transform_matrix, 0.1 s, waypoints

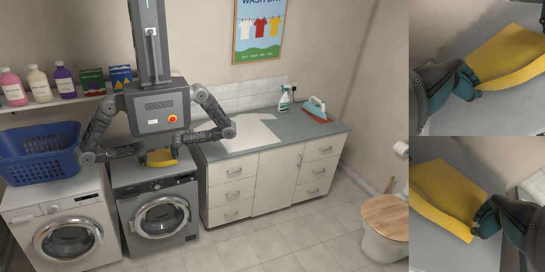R 220 -102 895, -10 -1 -100, 99 3 -10, 16, tips 15 32 124, 21 63 125, 4 63 125, -12 62 122. L 211 115 893, -10 0 -100, -99 -3 10, 10, tips 15 -35 124, 21 -60 125, 4 -60 125, -12 -59 122. Base. Camera -1378 140 2166, 79 -23 -56, -29 -96 -1
right matrix: -0.032 0.995 -0.096 0.220 0.999 0.031 -0.013 -0.102 -0.010 -0.096 -0.995 0.895; gripper: 0.016; thumb: 0.015 0.032 0.124; index: 0.021 0.063 0.125; middle: 0.004 0.063 0.125; ring: -0.012 0.062 0.122
left matrix: 0.034 -0.995 -0.099 0.211 -0.999 -0.034 -0.004 0.115 0.001 0.099 -0.995 0.893; gripper: 0.010; thumb: 0.015 -0.035 0.124; index: 0.021 -0.060 0.125; middle: 0.004 -0.060 0.125; ring: -0.012 -0.059 0.122
base: 0.000 0.000 0.000

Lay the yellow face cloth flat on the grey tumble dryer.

right matrix: -0.032 0.996 -0.081 0.216 0.999 0.031 -0.010 -0.101 -0.007 -0.081 -0.997 0.901; gripper: 0.023; thumb: 0.015 0.028 0.124; index: 0.021 0.066 0.125; middle: 0.004 0.066 0.125; ring: -0.013 0.066 0.122
left matrix: 0.034 -0.996 -0.084 0.207 -0.999 -0.034 0.000 0.116 -0.003 0.084 -0.996 0.897; gripper: 0.023; thumb: 0.015 -0.026 0.124; index: 0.021 -0.067 0.125; middle: 0.004 -0.066 0.125; ring: -0.012 -0.067 0.122
